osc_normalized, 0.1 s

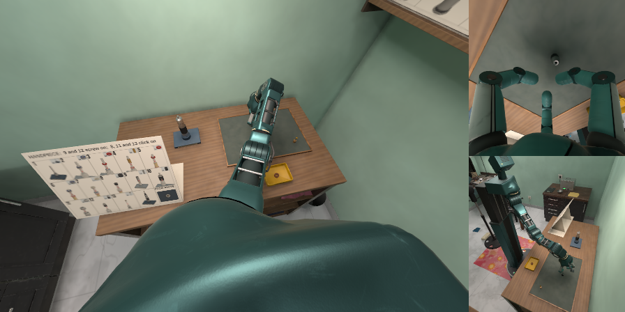R 585 -330 898, 0 0 -100, -100 -9 0, 31, tips 0 -24 137, 21 12 136, -20 12 136. Base. Camera 98 -25 1493, 48 -19 -86, -36 -93 0

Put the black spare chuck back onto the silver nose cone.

[-0.007, -0.037, -0.052, 0.004, -0.002, -0.008, 0.57, 0.000, 0.000, 0.000, 0.000, 0.000, 0.000, 0.000, 0.000, 0.000, 0.000, 0.000, 0.000]
